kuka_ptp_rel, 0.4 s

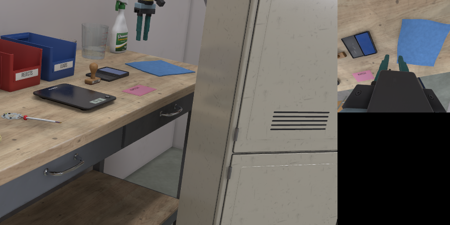R joints 52 24 -25 88 11 71 -14, 345 -634 144, 1 1 -100, -90 -43 -1, 26. Torso joints 595. Camera 895 1231 475, -34 -89 -31, -94 31 12

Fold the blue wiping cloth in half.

PTP_REL {A1 1.91, A2 2.97, A3 0.49, A4 1.40, A5 1.39, A6 -4.10, A7 -2.26}
